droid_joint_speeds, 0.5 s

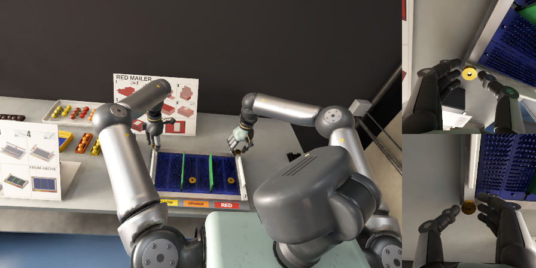R joints 114 3 -128 69 -65 37 57, 626 -65 51, -4 0 -100, -13 99 0, 33, tips 0 -26 145, 23 24 146, 0 24 147, -23 24 146. L joints 112 32 -125 67 -78 27 143, 632 330 50, -5 1 -100, -93 -36 5, 33, tips 0 26 145, 23 -24 147, 0 -24 147, -23 -24 146. Torso joints 670. Base. Camera -83 214 806, 73 -9 -68, -2 -99 11

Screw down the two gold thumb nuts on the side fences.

[0.01, -0.01, -0.04, 0.02, 0.06, 0.01, -0.66, 0.74, 0.000, 0.000, 0.000, 0.000, 0.000, 0.000, 0.000, 0.000, 0.000, 0.000, 0.000, 0.000, -0.08, 0.03, 0.13, -0.03, -0.08, -0.09, 0.66, 0.74, 0.000, 0.000, 0.000, 0.000, 0.000, 0.000, 0.000, 0.000, 0.000, 0.000, 0.000, 0.000, -0.001, 0.000, 0.000, 0.000]
